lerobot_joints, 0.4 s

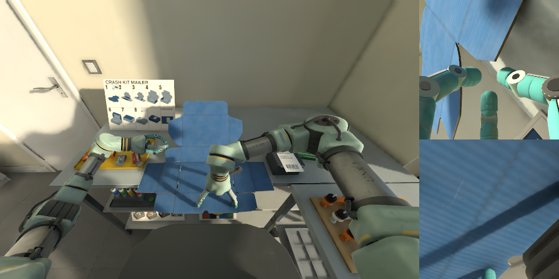R joints 87 19 -105 118 -130 91 75, 379 -27 861, 3 3 -100, -100 0 -3, 142, tips 0 -83 146, 71 41 146, -71 41 147. L joints 39 38 -23 71 -97 80 87, 611 227 915, 36 -85 -37, -13 35 -93, 19, tips 0 18 146, 15 -8 146, -15 -9 146. Torso joints 368. Base. Head 0 42. Camera 105 1 1410, 74 0 -67, 0 -100 0
{"right_j1.pos": 86.6, "right_j2.pos": 18.6, "right_j3.pos": -105.1, "right_j4.pos": 118.3, "right_j5.pos": -129.8, "right_j6.pos": 90.6, "right_j7.pos": 75.1, "right_grip.pos": 100, "right_thumb_x.pos": 0.0, "right_thumb_y.pos": -82.6, "right_thumb_z.pos": 146.3, "right_index_x.pos": 70.7, "right_index_y.pos": 41.4, "right_index_z.pos": 146.2, "right_middle_x.pos": -71.5, "right_middle_y.pos": 40.7, "right_middle_z.pos": 146.7, "left_j1.pos": 38.8, "left_j2.pos": 38.2, "left_j3.pos": -23.5, "left_j4.pos": 71.0, "left_j5.pos": -96.8, "left_j6.pos": 80.4, "left_j7.pos": 86.5, "left_grip.pos": 13, "left_thumb_x.pos": 0.0, "left_thumb_y.pos": 17.9, "left_thumb_z.pos": 146.0, "left_index_x.pos": 15.2, "left_index_y.pos": -8.4, "left_index_z.pos": 145.9, "left_middle_x.pos": -15.1, "left_middle_y.pos": -8.6, "left_middle_z.pos": 145.8, "t1.pos": 368.5, "forward.pos": 0.0, "left.pos": 0.0, "turn_left.pos": 0.0, "pan.pos": 0.0, "tilt.pos": 42.0}

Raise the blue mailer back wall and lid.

{"right_j1.pos": 84.9, "right_j2.pos": 18.9, "right_j3.pos": -104.9, "right_j4.pos": 114.5, "right_j5.pos": -125.3, "right_j6.pos": 89.2, "right_j7.pos": 70.3, "right_grip.pos": 94, "right_thumb_x.pos": 0.0, "right_thumb_y.pos": -71.4, "right_thumb_z.pos": 149.6, "right_index_x.pos": 68.6, "right_index_y.pos": 41.4, "right_index_z.pos": 148.1, "right_middle_x.pos": -71.5, "right_middle_y.pos": 40.6, "right_middle_z.pos": 146.8, "left_j1.pos": 31.9, "left_j2.pos": 38.1, "left_j3.pos": -23.0, "left_j4.pos": 84.2, "left_j5.pos": -98.9, "left_j6.pos": 75.9, "left_j7.pos": 110.2, "left_grip.pos": 0, "left_thumb_x.pos": 0.0, "left_thumb_y.pos": 4.8, "left_thumb_z.pos": 140.0, "left_index_x.pos": -0.9, "left_index_y.pos": 0.2, "left_index_z.pos": 137.6, "left_middle_x.pos": 1.0, "left_middle_y.pos": 0.8, "left_middle_z.pos": 137.1, "t1.pos": 367.9, "forward.pos": 0.0, "left.pos": 0.0, "turn_left.pos": 0.0, "pan.pos": 0.0, "tilt.pos": 42.0}
